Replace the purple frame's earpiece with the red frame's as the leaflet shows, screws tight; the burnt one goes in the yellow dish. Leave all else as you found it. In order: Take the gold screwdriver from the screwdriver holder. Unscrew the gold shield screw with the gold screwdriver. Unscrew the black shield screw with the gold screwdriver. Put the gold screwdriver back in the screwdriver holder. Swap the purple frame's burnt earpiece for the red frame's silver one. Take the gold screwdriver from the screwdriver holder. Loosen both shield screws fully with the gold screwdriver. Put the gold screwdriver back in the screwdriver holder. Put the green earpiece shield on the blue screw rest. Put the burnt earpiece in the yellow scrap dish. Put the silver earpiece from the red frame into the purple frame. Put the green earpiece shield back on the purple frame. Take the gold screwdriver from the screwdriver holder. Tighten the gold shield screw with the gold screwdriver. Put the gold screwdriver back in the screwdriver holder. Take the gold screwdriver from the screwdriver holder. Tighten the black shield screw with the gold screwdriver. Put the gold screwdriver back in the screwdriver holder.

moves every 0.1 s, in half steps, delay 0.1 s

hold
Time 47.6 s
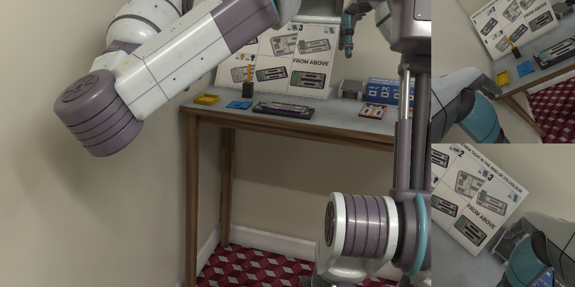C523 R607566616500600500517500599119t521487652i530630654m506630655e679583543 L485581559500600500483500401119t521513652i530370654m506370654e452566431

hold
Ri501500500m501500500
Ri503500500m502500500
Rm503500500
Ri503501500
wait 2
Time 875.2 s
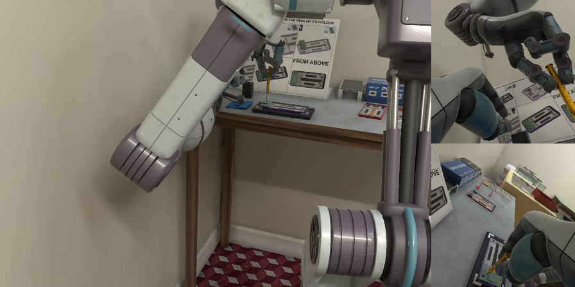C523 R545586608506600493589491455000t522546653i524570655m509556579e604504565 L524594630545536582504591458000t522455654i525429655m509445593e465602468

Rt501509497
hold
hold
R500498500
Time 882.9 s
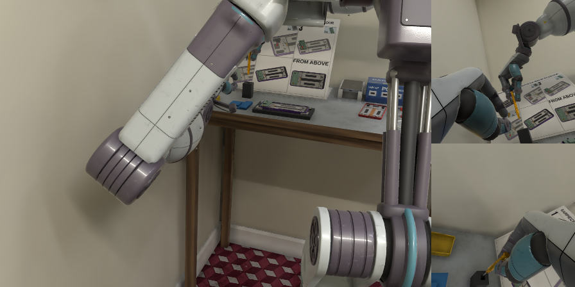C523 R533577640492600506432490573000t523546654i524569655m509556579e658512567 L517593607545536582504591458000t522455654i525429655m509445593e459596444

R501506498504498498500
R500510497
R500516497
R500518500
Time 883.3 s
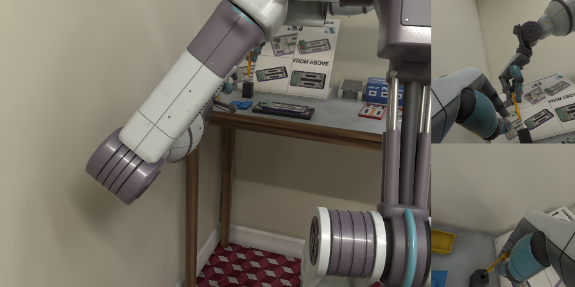C523 R533579639493599508432489572000t523546654i524569655m509556579e658512567 L517593607545536582504591458000t522455654i525429655m509445593e459596444

R499516502
R500516500
R498516499
R500514500
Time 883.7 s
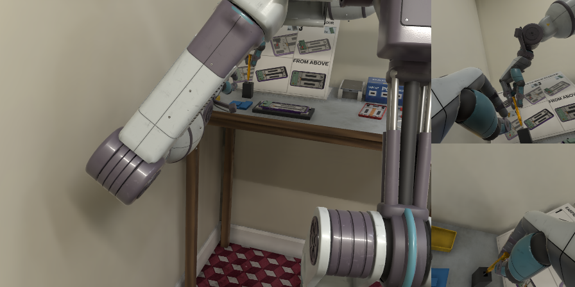C523 R533582639493599508432489572000t523546654i524569655m509556579e658514567 L517593607545536582504591458000t522455654i525429655m509445593e459596444

R500510500
hold
hold
hold
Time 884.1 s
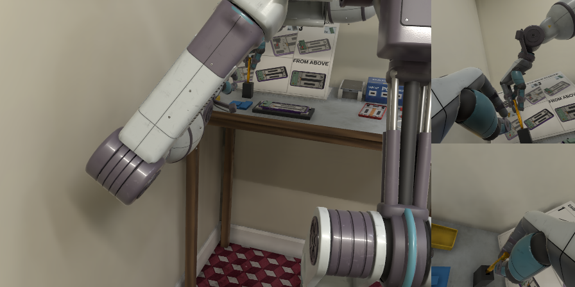C523 R533585639493599508432489572000t523546654i524569655m509556579e658516567 L517593607545536582504591458000t522455654i525429655m509445593e459596444

R502500501t500509497i501492497
R502500504
hold
R502502501
R500506500
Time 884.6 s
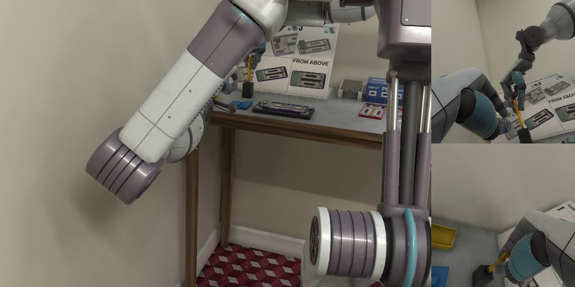C523 R533585640493599508432489572000t522547653i524569655m509556579e658516567 L517593607545536582504591458000t522455654i525429655m509445593e459596444

R500506500
hold
R500500500
hold
hold
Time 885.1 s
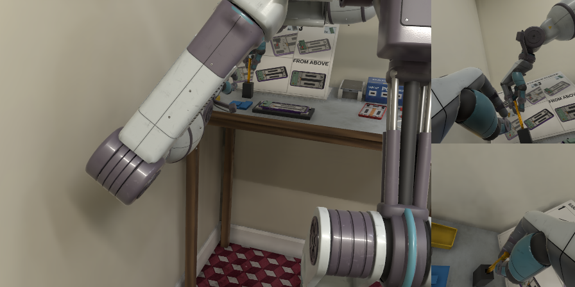C523 R533586640493599508432489572000t522547653i524569655m509556579e658516567 L517593607545536582504591458000t522455654i525429655m509445593e459596444

R500502500
R500504500
R500506500
R499508502t501509497i501490497
R499510502t502511497i502488496
R500512500t501512496i502486495
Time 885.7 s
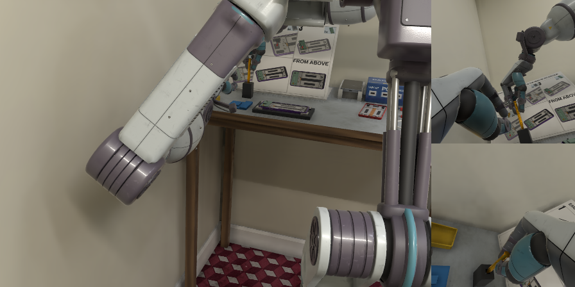C523 R533586640492599508432489572000t522547653i524570655m509556579e657517567 L517593606545536582504591458000t522455654i525429655m509445593e459596444

Rt502514495i503484494
Rt502515495i503484494
Rt501515495i503485494
Rt499497501i499503501m499499514
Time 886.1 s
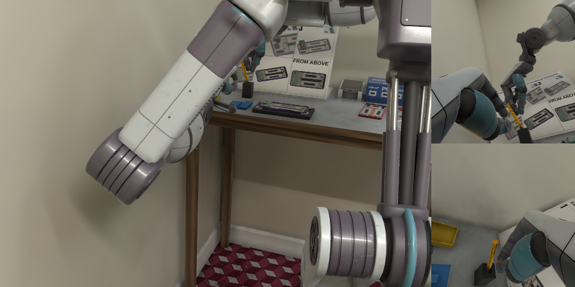C523 R533588640493599508432489572000t523551652i525565654m509556579e657517567 L517593607545536582504591458000t522455654i525429655m509445593e459596444

Rt499500501i499500501
Rt500501500i500499500
R499500502501502498500t500502499i500498499
R497498500503502492500t500497499i500503499
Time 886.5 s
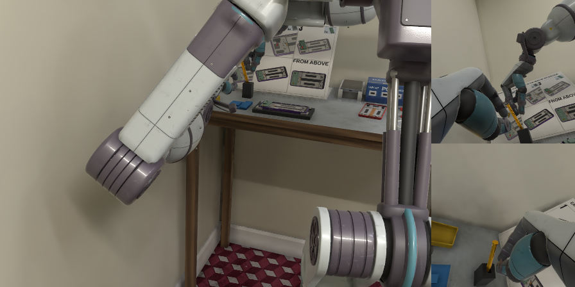C523 R533587640493599508432489572000t522549653i525567655m508554592e657517567 L517593607545536582504591458000t522455654i525429655m509445593e459596444

R493496500504500488500t500497500i500503500
R488492499505500482500t500493501i499507501
R487492501506500477500t500495501i499505501
R484492499506500477500t500493500i499507500
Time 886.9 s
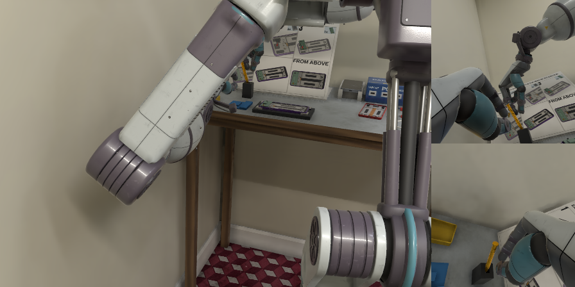C523 R533587640501599510432493573000t522546653i525570655m508555593e653514568 L517593607545536582504591458000t522455654i525429655m509445593e460596444

R485494497506500477500t500497500i500502500e452480506
R487500494506500477500t500495500i499505500e456502503
R489502492505502479500t500498500i500502500e463516501
R488506489504502483500t500495500i499505500e467518502
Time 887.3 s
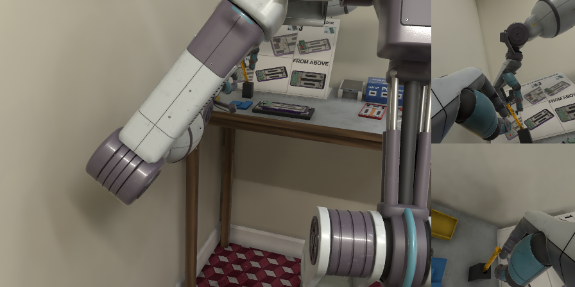C523 R530585640517597515431501572005t521540653i524576655m508555593e644510569 L517593607545536582504591458000t522455654i525429655m509445593e460596444

R486504488504500488500t500498500i500502500e476514500
R488504489501500491500t500495500i499505500e481518499
R490504493t500498500i499502500
R493506493501500498500t500497500i499503500e494522498
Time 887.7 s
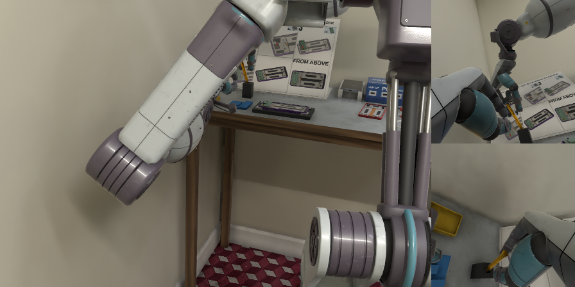C523 R528586637527595516432506573011t521536653i523580655m508555593e638514569 L517593607545536582504591458000t522455654i525429655m509445593e459596444

Ri500502500
hold
R499500502
hold
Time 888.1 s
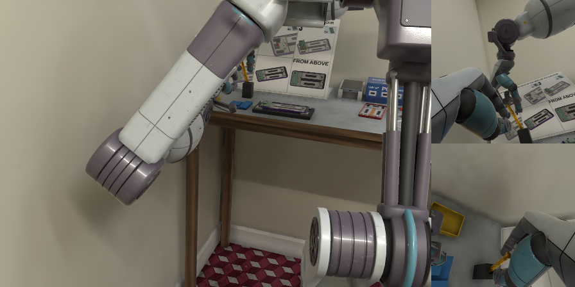C523 R527587637527595517432507573015t521533653i523583655m508555593e637517569 L517593607545536582504591458000t522455654i525429655m509445593e459596444

hold
hold
Rt500501500i500498500
R500498500t500505500i500495500
hold
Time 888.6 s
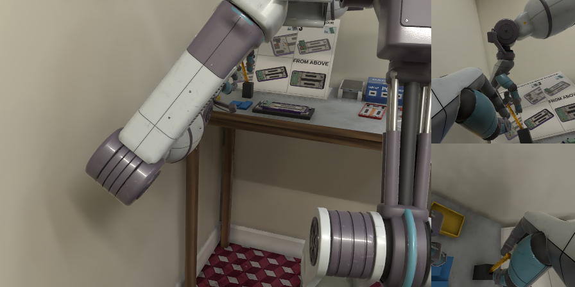C523 R527587637527595517432507573015t521533653i523583655m508555593e637517569 L517593607545536582504591458000t522455654i525429655m509445593e459596444

R502498501i500495500
Rt500503500i501495500
Rt500503500i501495500
Rt500503500i501495500
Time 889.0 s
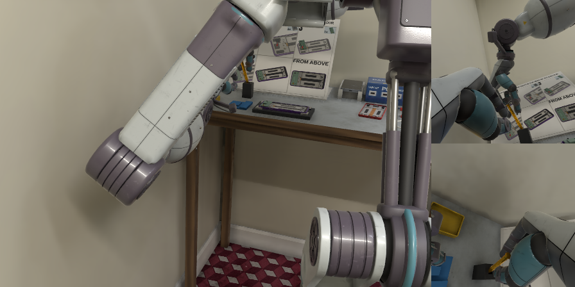C523 R527587637527595517432507573007t521538653i524576655m508555593e637517569 L517593607545536582504591458000t522455654i525429655m509445593e459596444

Rt500504500i500495500
Rt500504500i500495500
Rt500504500i501494500
Rt500501500i500497500
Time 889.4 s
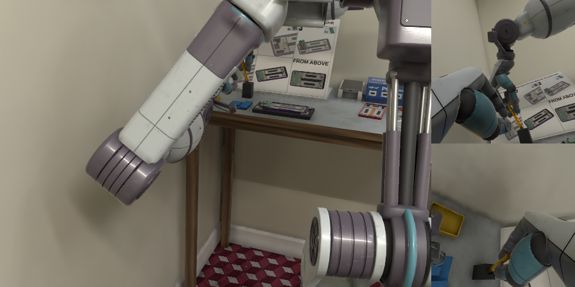C523 R527587637527595517432507573000t521543653i524571655m508555593e637517569 L517593607545536582504591458000t522455654i525429655m509445593e459596444

Rt500502499i500496498m500500499
Rt501505498i501494497m501499496
Rt501506498i501495498
Rt501507499i501494499m500500496
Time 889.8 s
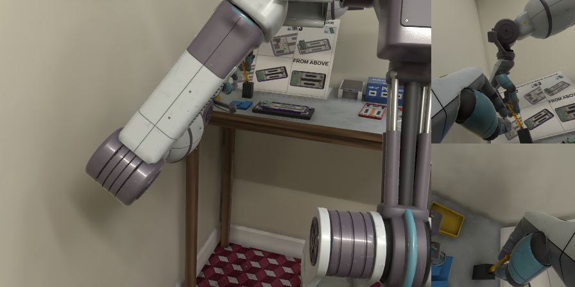C523 R527587637527595517432507573000t521543653i525569655m508554591e637517569 L517593607545536582504591458000t522455654i525429655m509445593e459596444

Rm500500496
Rm500500496
Rt501507498i501492497m500500496
Rt501511496i502488495m500500496
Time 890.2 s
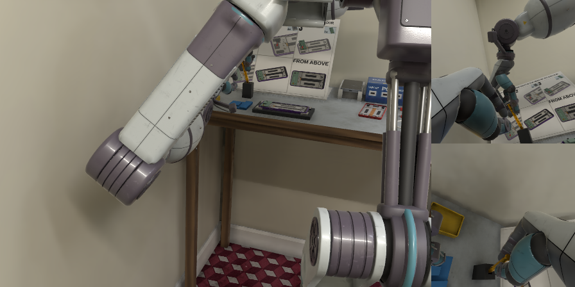C523 R527587637527595517432507573000t521544653i525569656m509554586e637517569 L517593607545536582504591458000t522455654i525429655m509445593e459596444

Rt501513496i502487495m500500496
Ri502487496m500501497
Rt502513496m500501497
Rm500501498
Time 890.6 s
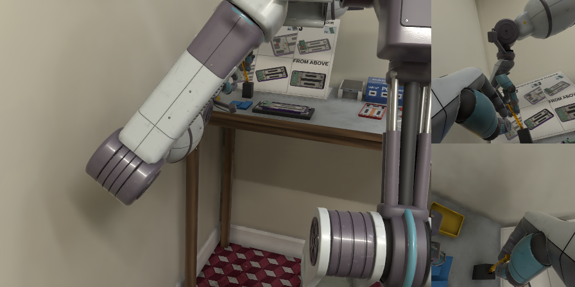C523 R527587637527595517432507573000t521544653i525568655m509554581e637517569 L517593607545536582504591458000t522455654i525429655m509445593e459596444

hold
Rt503515495i503484494
R500498500t503518494i503482493
R498496499t503519494i503481493
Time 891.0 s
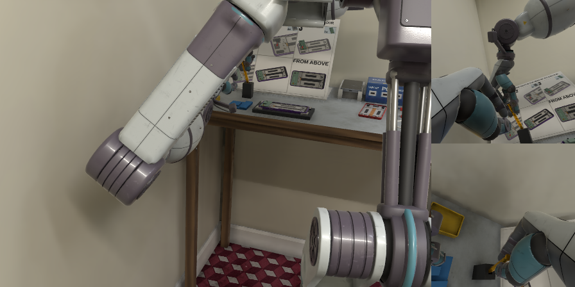C523 R527587637527595517432507573000t521544653i525568655m509555579e637517569 L517593607545536582504591458000t522455654i525429655m509445593e459596444

R498492499
R497488498
R495484497
R492482497
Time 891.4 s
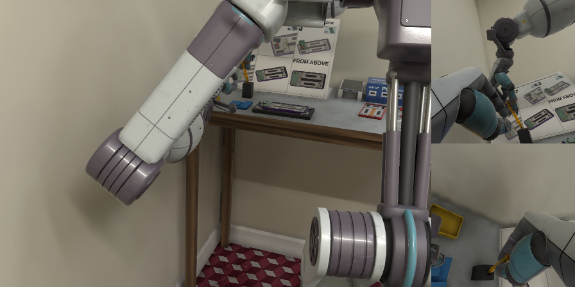C523 R527585636527595517432506573000t521545653i525568655m509555579e637516569 L517593607545536582504591458000t522455654i525429655m509445593e459596444

R492480497
R491476496
R489474495e493494500
R489474495
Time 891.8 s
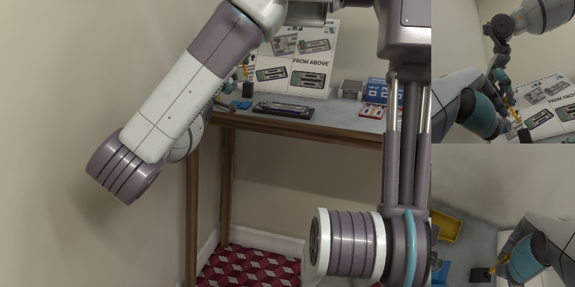C523 R525580636527595517432507573000t521545653i525568655m509555579e636514569 L517593607545536582504591458000t522455654i525429655m509445593e459596444

R491476496
R492478497
R498484496
R503490495499500502500
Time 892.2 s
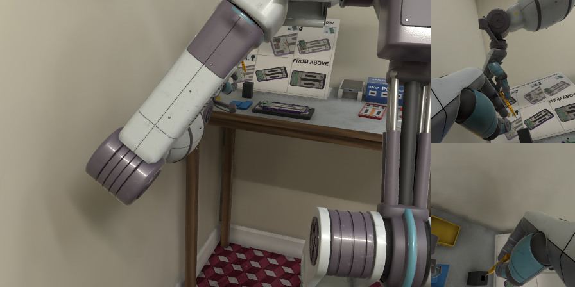C523 R523575635527595517432507573000t521545653i525568655m509555579e635512569 L517593607545536582504591458000t522455654i525429655m509445593e459596444

R510492492497498505500
R515490489495496507500
R520494485494496508500t504519493
R524500480494496508500
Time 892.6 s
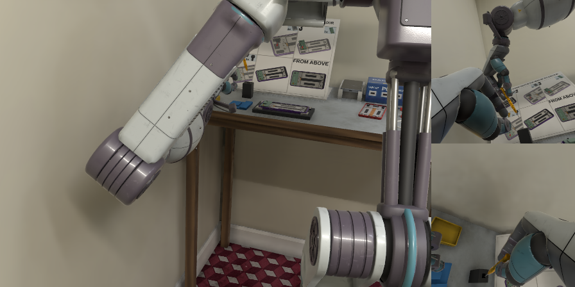C523 R526573632523596515430505571000t521545653i525568655m509555579e641512569 L517593607545536582504591458000t522455654i525429655m509445593e459596444

R526502477493496510500
R526500477494496513500
R530500475494496513500
R531502470491494513500
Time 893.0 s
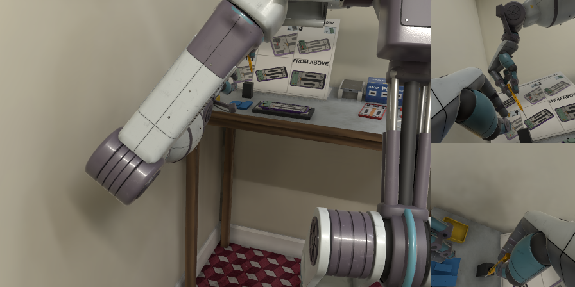C523 R530573627515598512428503569000t521545653i524568656m509555579e649514569 L517593607545536582504591458000t522455654i525429655m509445593e459596444

R531506470491494513500t505518494
R532510471491494513500
R531512473490494515500
R531514473490494515500 L502500501
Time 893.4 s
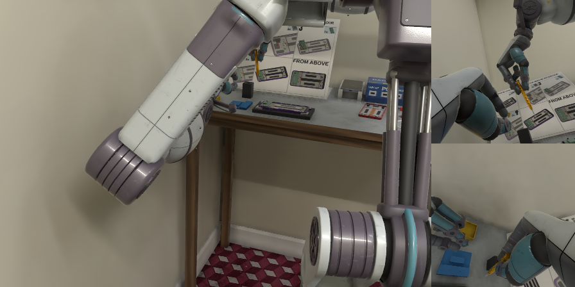C523 R537575621505600507425499566000t521545653i524568656m509555579e662518566 L517593607545536582504591458000t522455654i525429655m509445593e459596444

R531516473492494511500 L503502509
R527518472493496510500 L506502516
R521518473 L507502522
R516518474499498502500 L507500525
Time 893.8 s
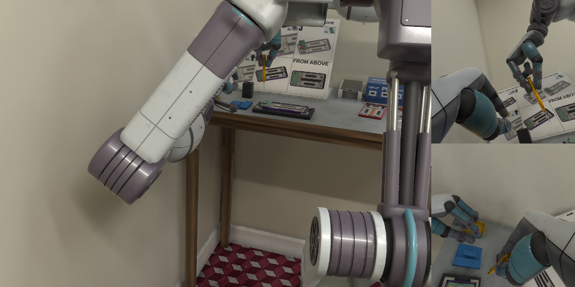C523 R542578615497600502423496563000t521545653i524568656m509555579e673524562 L518593609545536582504591458000t522455654i525429655m509445593e460597446

R513518478 L509500528
R511516481 L508500530
R509514484 L510498531
R507512490 L510498531
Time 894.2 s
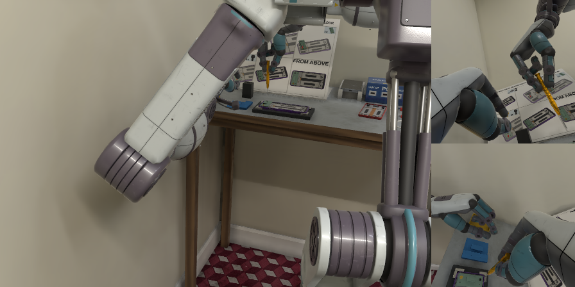C523 R545582610496600502422496563000t522545653i524568656m509555579e678527560 L519593615545536582504591458000t522455654i525429655m509445593e461599452

R505510493 L510500531
R502510497 L508500530
R500510500 L509500528
R500508500 L509500528
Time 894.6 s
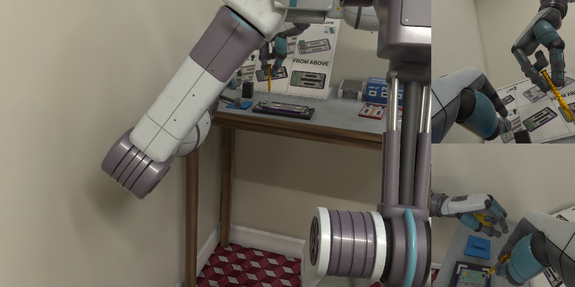C523 R546584609497600502422496563000t522545653i524568656m509555579e679528559 L522593622545536582504591458000t522455654i525429655m509445593e463601459

L509500528
L508500527
L506500523
L503500519
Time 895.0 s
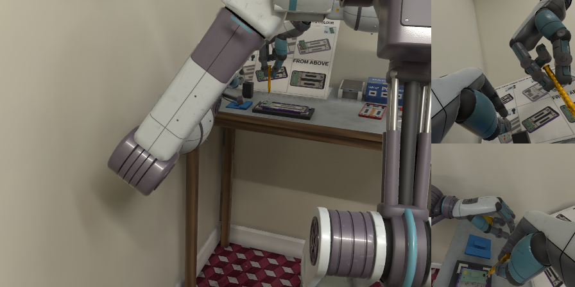C523 R546585609497600502422496563000t522545653i524568656m509555579e679529559 L523593628545536582504591458000t522455654i525429655m509445593e465603465

L502500511
hold
hold
hold
Re500492503
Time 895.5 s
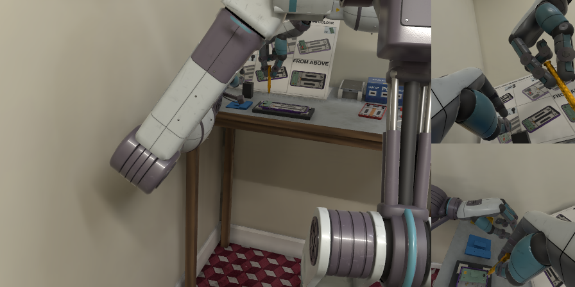C523 R546585609497600502422496563000t522545653i524568656m509555579e679529559 L524593630545536582504591458000t522455654i525429655m509445593e465603468

Re500466507
Re500442510
Re498432510 L500498500
Re496434509
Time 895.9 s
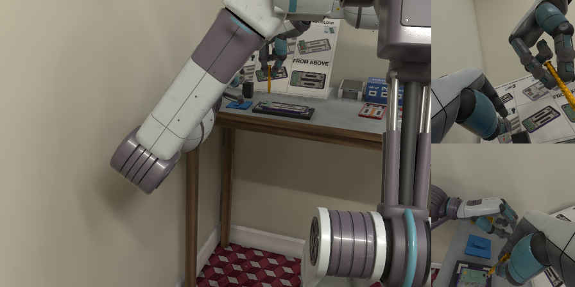C523 R546585609497600502422496563000t522545653i524568656m509555579e679522561 L524593630545536582504591458000t522455654i525429655m509445593e465603468

Re493434510
Re491434509
Re491448506
hold
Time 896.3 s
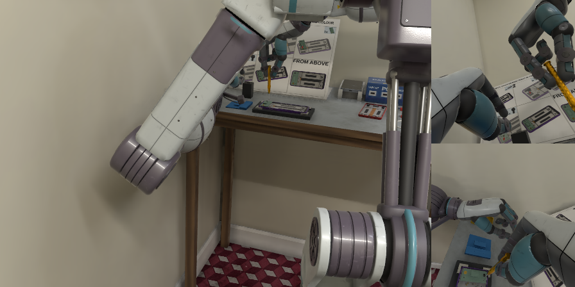C523 R546585609497600502422496563000t522545653i524568656m509555579e677508563 L524594630545536582504591458000t522455654i525429655m509445593e465603468

hold
hold
hold
R499500502500502503500
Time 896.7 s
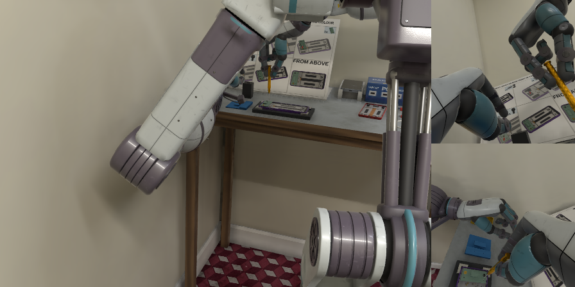C523 R546585609497600502422496563000t522545653i524568656m509555579e677505563 L524593630545536582504591458000t522455654i525429655m509445593e465603468

hold
R500500500501504506500
R499500502501504506500
R499504502502504504500
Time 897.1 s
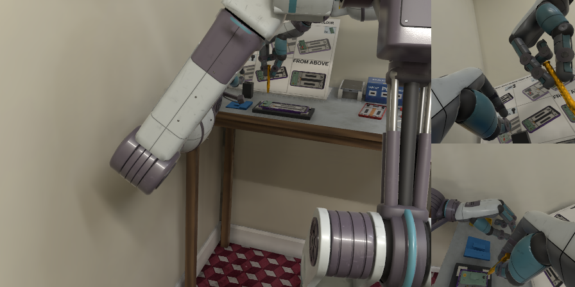C523 R546585609493600502424494564000t522545653i524568656m509555579e678506563 L524593630545536582504591458000t522455654i525429655m509445593e465603468

R500502503502502504500
hold
hold
R498500499
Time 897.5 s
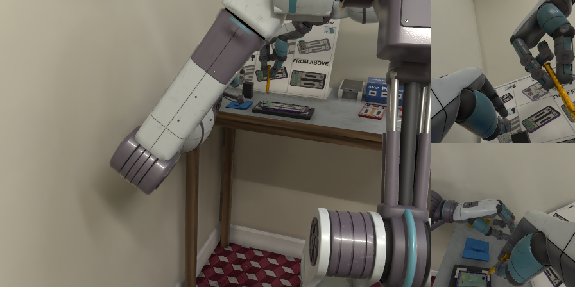C523 R546585609491600503425491565000t522545653i524568656m509555579e679508562 L524593630545536582504591458000t522455654i525429655m509445593e465603468

hold
hold
hold
R501502498500502500500
R503504500500504500500
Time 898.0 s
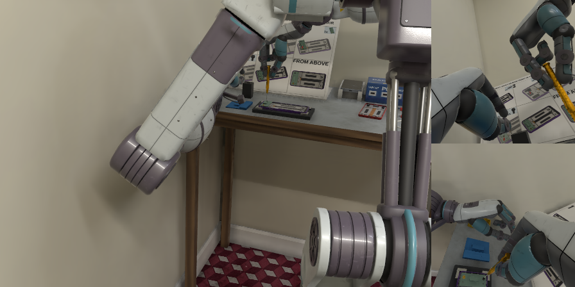C523 R545585609492600503425491565000t522545653i524568656m509555579e679508562 L524593630545536582504591458000t522455654i525429655m509445593e465603468

R501504498500504500500
R500502500500504500500
R500504500
R500504500500502500500
